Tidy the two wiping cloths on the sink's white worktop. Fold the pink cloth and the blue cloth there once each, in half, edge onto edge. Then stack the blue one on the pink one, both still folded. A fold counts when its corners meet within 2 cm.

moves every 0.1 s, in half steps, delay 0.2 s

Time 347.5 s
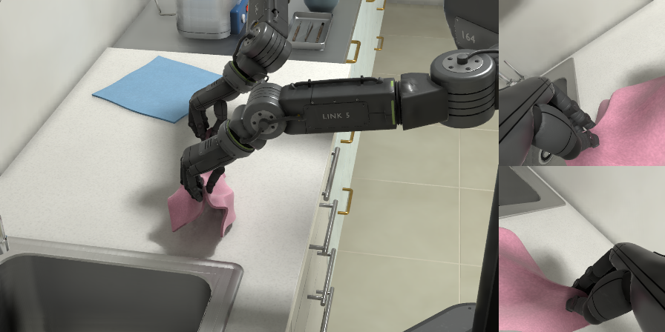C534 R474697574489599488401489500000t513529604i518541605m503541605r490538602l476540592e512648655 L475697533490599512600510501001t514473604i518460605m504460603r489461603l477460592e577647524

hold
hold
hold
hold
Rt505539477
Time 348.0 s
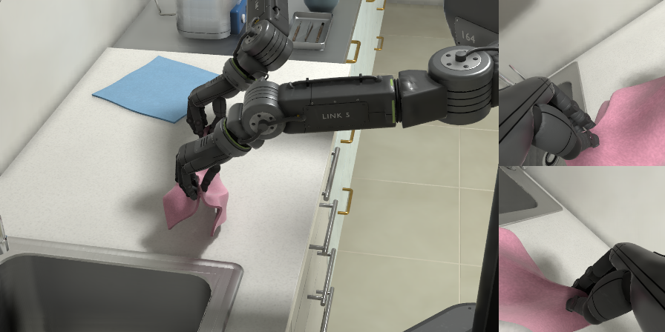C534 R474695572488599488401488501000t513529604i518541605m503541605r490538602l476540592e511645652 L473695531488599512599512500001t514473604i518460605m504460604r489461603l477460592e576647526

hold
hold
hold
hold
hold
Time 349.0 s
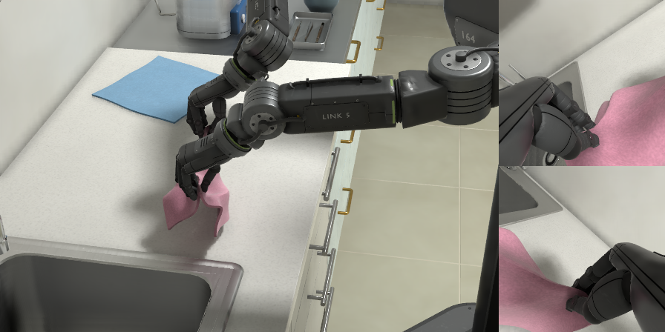C534 R474695572488599488401488501000t513529604i518541605m503541605r490538602l476540592e511645652 L473695531488599512599512500001t514473604i518460605m504460604r489461603l477460592e576647526

hold
hold
hold
hold
hold
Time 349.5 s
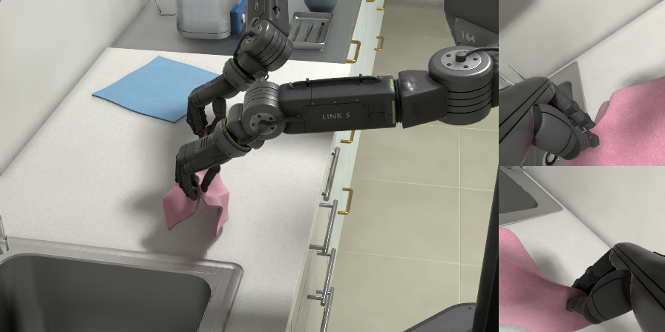C534 R474695572488599488401488501000t513529604i518542605m503541605r490538602l476540592e511645652 L473695531488599512599512500001t514473604i518460605m504460604r489461603l477460592e576647526

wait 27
R522506500500500502500 L524506500500500506500
R542518499502500504500e498492494 L544518499499500510500
R564532497501498508500e495472482 L568532499499500514500
R581540496501498508500e492448467 L588542501501500516500
R588548499501498508500e491442453 L598552501501502518500t505459476
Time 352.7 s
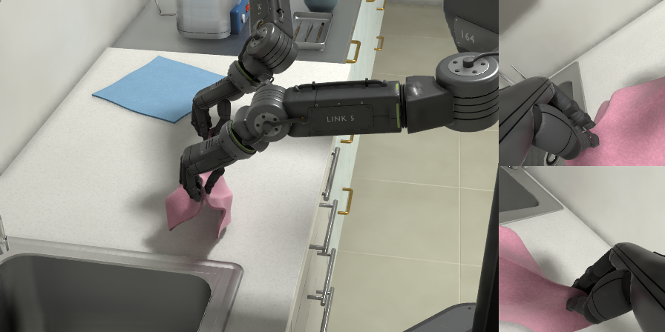C534 R477697572487598488401487501000t513529604i518542605m503541605r490538602l476540592e511645652 L476697531485598512599515500001t514473604i518460605m504460604r489461603l477460592e579647521

R590554503501500508500e497436438 L600558503503502518500
R588558505501500508500e500438420 L598560505503502518500
R586562504e505442402 L596564507503502516500
R580560504502500506500e512448393 L590562505503502516500
R574556504502502506500e518462389 L582560504501502514500
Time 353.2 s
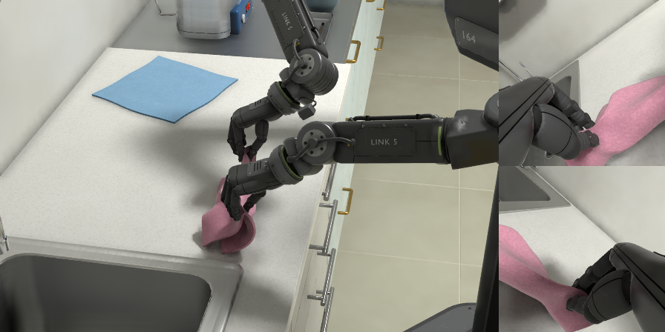C534 R493707571481597488402481500000t513529604i518542605m503541605r490538602l476540592e510635643 L492707530474596511596526500001t514473604i518459605m504460604r489461603l477460592e594651502

R562550503500502506500e522474397 L568554503501502512500
R548542504e523486413 L552546502499500510500
R530528502500500502500e516494443 L534532503
R516516503e511498467 L518518501500500504500
hold
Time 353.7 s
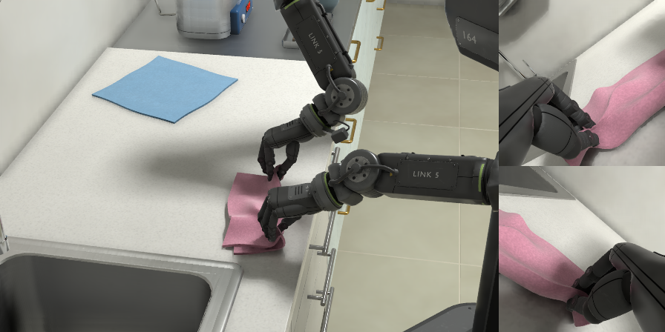C534 R506717571477597488403477501000t513530604i518542605m503541605r490538602l476540592e513627624 L506717531466593512594535500001t514473604i519459605m504460604r489461603l477460592e608665495

hold
hold
hold
R504500502t505535480i497479488m501492495r500502500l500501500 L504502500t504463480i496521489m500507497r500499499l499499500
R506500502t502519492i499494496m500503499r500507500l498507501 L506502500t501479492i498506497m500496500r500490501l497491501
R508500503t500497499i500511500m500511500r499519501l499516501 L508502501t499501499i500488500m500488501r500484500l498480501
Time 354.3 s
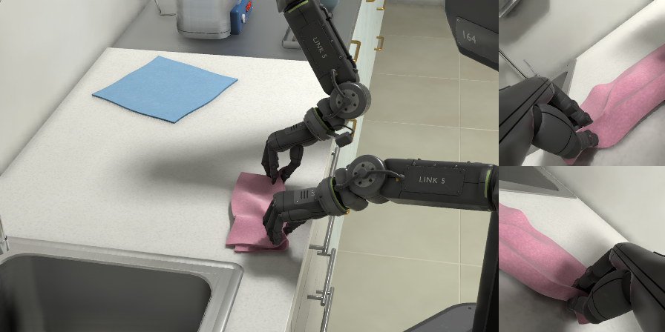C534 R507718571477597488403477501000t513530604i518542605m503541605r490538602l476540592e514627620 L507718531464593512593536499001t514472604i519458605m504460604r489460603l477460592e611668495

R508498501t499488500i499513499m500515500r499520500l501520499e505494488 L508500501t499509500i500483500m501482501r500485500l500481500
R510498501t499486501i499516499m501516501r500514500l502516499e505496488 L510500501500500496500t498513500i500484498m501482501r501491499l502488499
R512496499500500498500l501507499 L512498503500500494500m501490501r501493499
R518498501500500494500t500496500i500505500r501502500 L516500503501500488500t499507501i500497500l501498499
R522498502501500490500t501500500m500501500 L520500501501500486500t499506501m500501500
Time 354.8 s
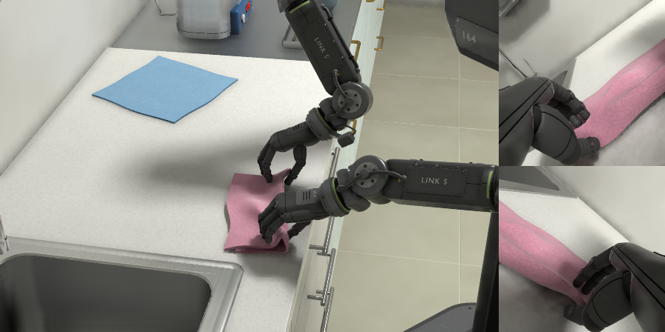C534 R508719571477597488403477501026t512520604i518559605m503558605r489559603l477562592e514626619 L508719531465593512594535500025t513478604i518440605m503440605r489443602l476439592e612668495

R526500502501500488500t500501500 L526502502499500482500t499506501
R530500502501500488500i500499500 L532502502499500482500
R534500501499500488500 L534502501499500480500
R536498501499500488500 L534500501501500480500
R534492501499500488500 L534492501501502482500
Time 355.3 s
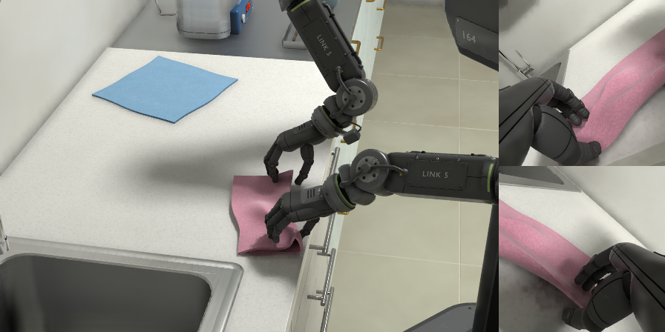C534 R512719572483598489401483501030t513518604i518561605m504561605r490560603l476562592e514626619 L512719531475596512597526500029t512481604i518439605m503440605r490439602l477438592e611663493

R532482500501500490500 L530482500499502484500
R526462500501500490500e503468508 L526462502499502486500t500503500
R520448501501500492500e503456516 L520446501499500486500t501498500
R512454503500500494500e503460516 L514452503t501495500i500502500m500501500r500504500l500504500
R508470503 Lt501489498i499505499m500502499r500506500l500505500
